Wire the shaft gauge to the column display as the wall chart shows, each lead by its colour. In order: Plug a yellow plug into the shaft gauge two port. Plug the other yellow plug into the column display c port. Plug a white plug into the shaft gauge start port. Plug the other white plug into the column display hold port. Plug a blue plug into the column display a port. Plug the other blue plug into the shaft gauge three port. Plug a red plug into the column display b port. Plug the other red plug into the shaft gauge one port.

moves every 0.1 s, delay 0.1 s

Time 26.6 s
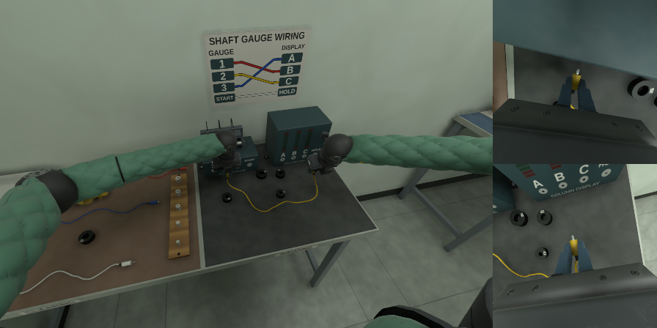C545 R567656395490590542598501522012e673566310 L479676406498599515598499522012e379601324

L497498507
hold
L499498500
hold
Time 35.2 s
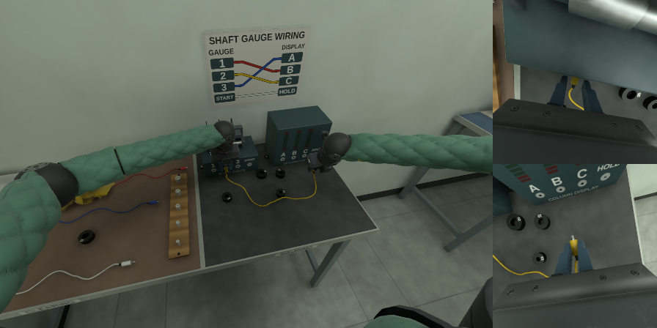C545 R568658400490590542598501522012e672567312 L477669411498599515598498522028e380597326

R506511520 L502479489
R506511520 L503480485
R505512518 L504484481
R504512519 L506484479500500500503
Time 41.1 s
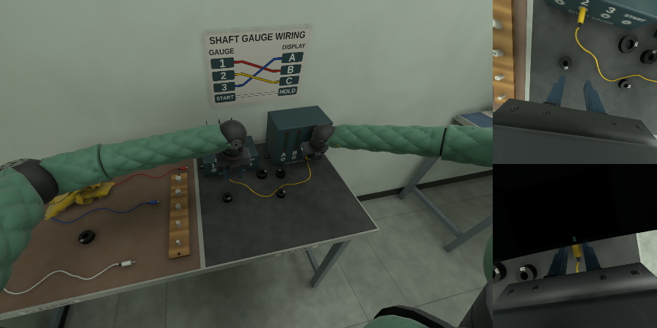C545 R571673433490590542598500522028e658573328 L488650381498599514598499522035e373592323

hold
hold
hold
hold
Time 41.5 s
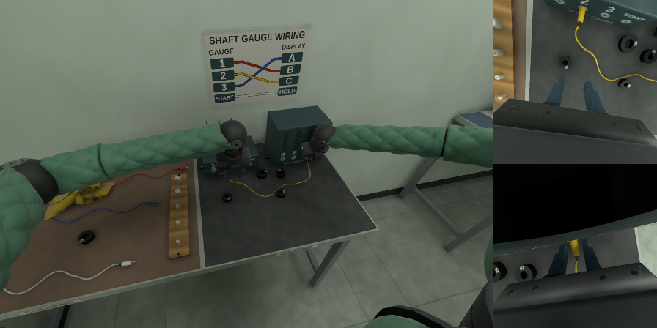C545 R571673433490590542598501522028e658573328 L488649381498599514598499522035e373592324

R500492496 L494498496500499500500
R501484493500500499505 L487496492501498500500e492498496
R502477486 L478494487501496500500
R502473479500501500500 L469493484500494500500
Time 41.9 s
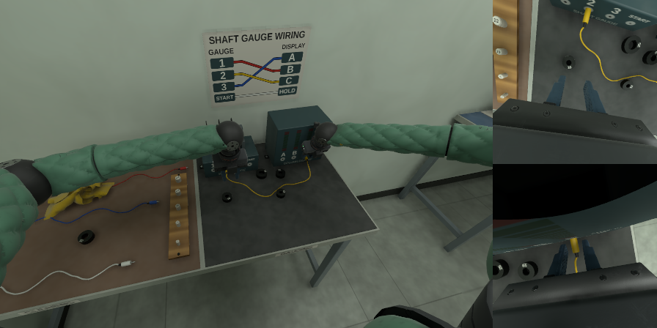C545 R572669431490590542598500522028e659572327 L484649378498599515597499524035e370591322

R501470472500503500500 L462492481500493500500
R498470467500504500500 L459492479500492500500e469496478
R495474464500505500500 L458493479499491500500
R491477463499507500503 L456494478499491500500
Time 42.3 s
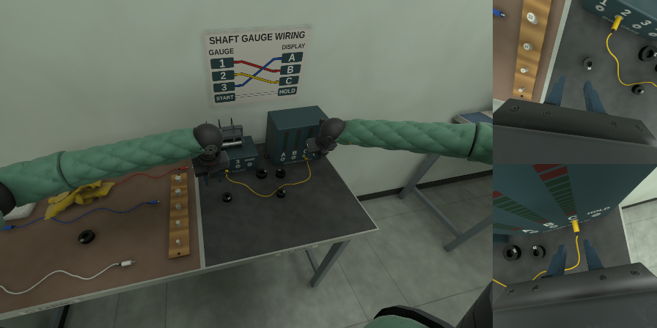C545 R572657419492590543598500518033e666567320 L468646371496599515594499535035e357590313

R486483468499508500500 L457496478500491500500
R482488475500508500500 L459498480500490500500e472496473
R478493479500507500500e490502514 L459499481500490500500
R475495480500508500500 L457498480500491500500
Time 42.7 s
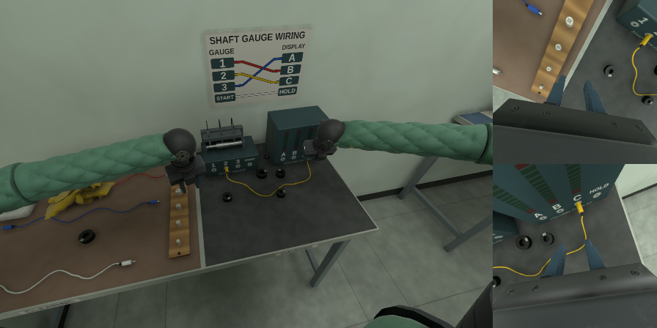C545 R566650407497590544600501506036e669566318 L450644362494599514588498548035e343588300

R472494481500508500500 L457497478499491500500
R470496480499508500500 L457497477499491500500e474492465
R468496480500509500500 L457497478500491500500
R465495480500510499500 L455498478500491501500
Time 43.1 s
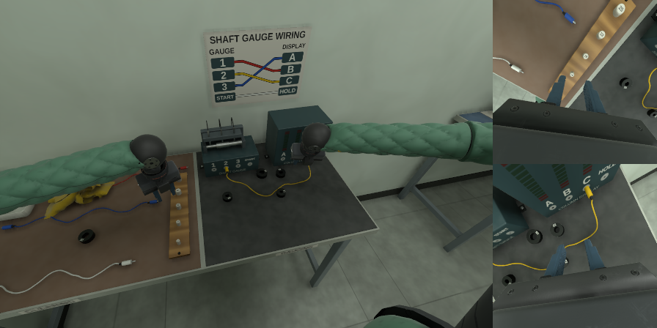C545 R554649398502590543600501493036e664567324 L431644353493599512580498560035e330586284

R464496479500509499500 L457499479500491501500
R463497478500509500500 L458498479500491500500e479490462
R463497477500510500500 L457496478500490500500
R463496476500510500500 L457494477500490500500
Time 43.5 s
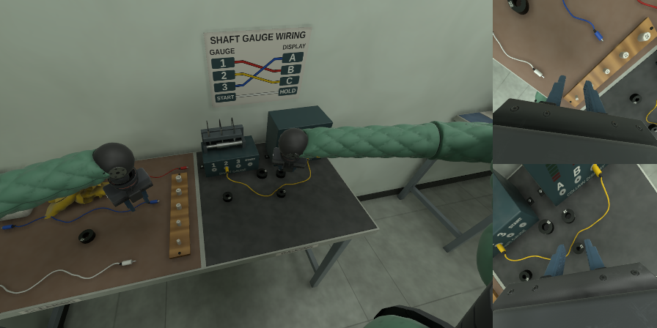C545 R538647389509590543598501479036e654572335 L413643344491599511571499570035e319581265

R461496476500510500500 L457494478500491500500
R458496476500511500500 L456496478500491500500e485485458
R457496477500511500500e452513531 L457498478500491500500
R459496477500510500500 L460499479500491500500
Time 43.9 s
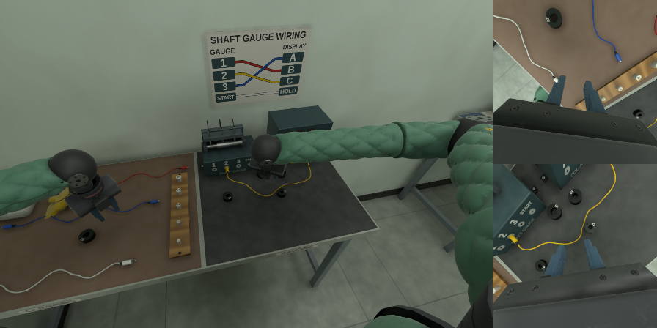C545 R520646379515590541593501463036e638578348 L394642335489599510560498580035e311575245

R459495476500510500500 L459499480499491500500
R460496476500511500500 L460500481499491500500
R462497476500510500500e449505524 L461499482500491501500
R461499473499510500500e445486528 L460499481500491501500
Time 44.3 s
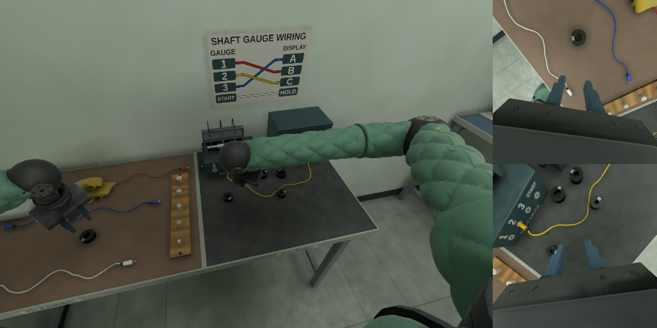C545 R505646371521590538587500451036e618585358 L379643328489599508550499586035e308569226

R461499474500510500500e440471529 L459498480500491500500
R461500475500510500500e438466526 L460498481500491500500
R461500477500510500500e436463523 L460498481500491501500
R460499479500511501500e435468518 L460498482500491501500
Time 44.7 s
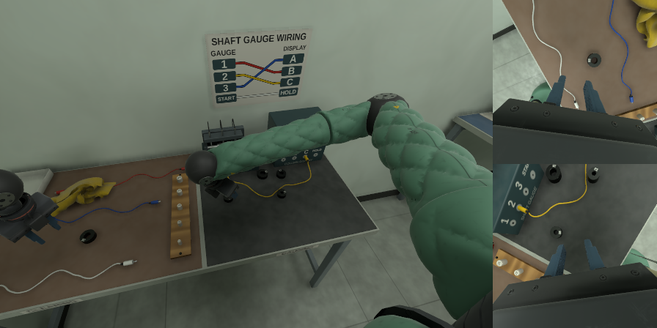C545 R485647358528590534577500437036e594575370 L358644319487599506536499593035e307562210

R460499478499511501500e436474512 L460499482500491500500
R461500477499510500500e439485507 L458500482500491500500
R460499476500510500500e438484504 L457499482500491500500
R460500475500510501500e443493501 L458499482500491501500
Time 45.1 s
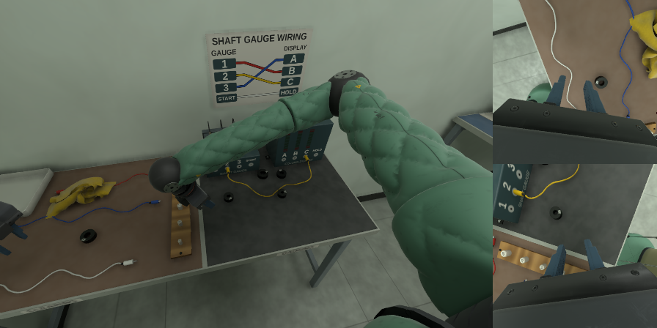C545 R467647349533590529566500425036e567563376 L340644312487599504523499597035e308555196

R460499476500510501500e446502497 L459500482501491501500
R461502476499510500500e444496495 L458503481500490500500
R461504477499509501500e446495493 L460504483500491500500
R460507476500509501500 L460507483500491501500
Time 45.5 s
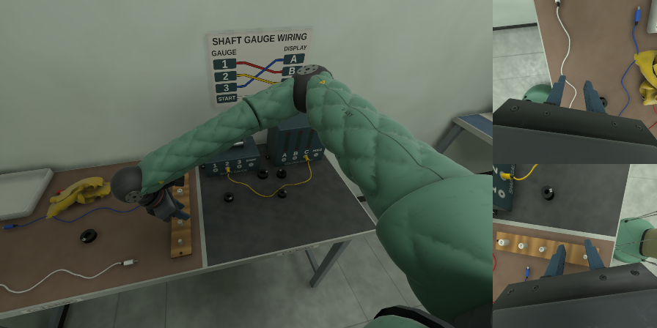C545 R449647339537590524554500416036e544559376 L321645304486599502509499600035e310550186

R460507477500509500500 L461507485500491501500
R461508477500510500500 L461509485500491500500
R461510477500510501500 L461513484500491500500
R462511477500509501500 L462515483500491501500
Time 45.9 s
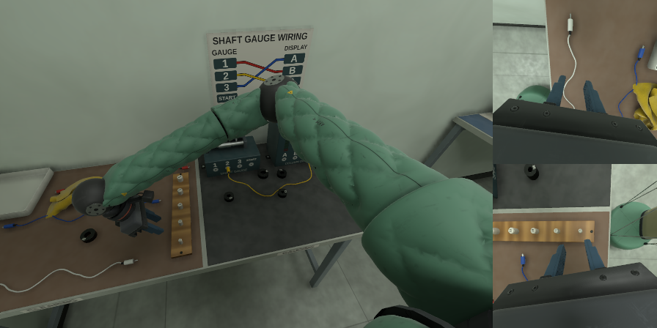C545 R431651330540590518541500409036e524564371 L304650298486599500495499600035e312547180

R463513478500508501500 L464516485501492501500
R464516479500508501500 L466519487500493500500
R467521480500507500500 L469524488500494500500
R471524484501506500500 L473527489500495501500
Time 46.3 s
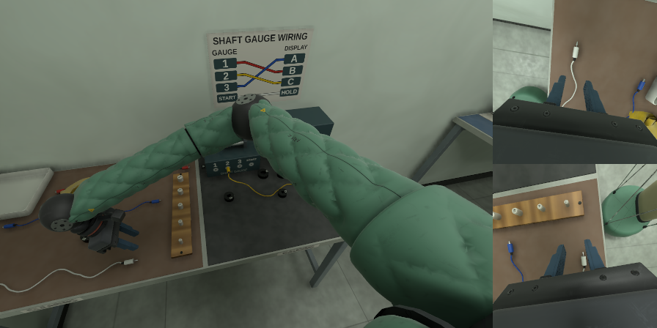C545 R414658321542590512528500404036e507572364 L288659292486599499484499599035e312547180

R478527487501505501500 L478528490500497501500
R486526491500503501500 L485527493500498501500
R492522494 L492522496
R494515496500501501500 L496513499
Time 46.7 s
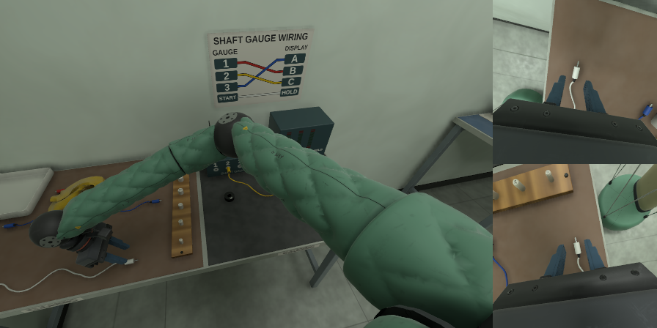C545 R406669316543590510523500403036e497581357 L280671289486599498479499598035e312549184

R497508497 L499506499
hold
hold
hold
hold
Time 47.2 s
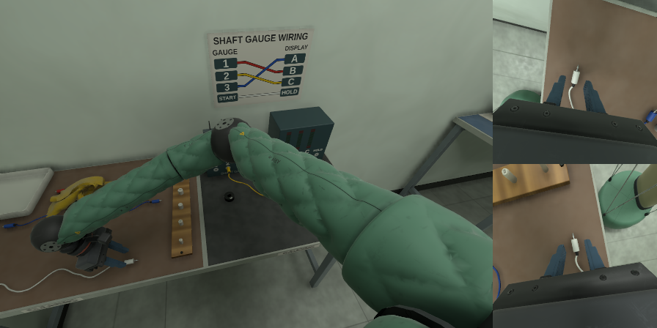C545 R403674315542590510522500402036e495584355 L278675288485599498479499598035e311551185

hold
R502499500 L502497500
R503499501 L503497500
hold
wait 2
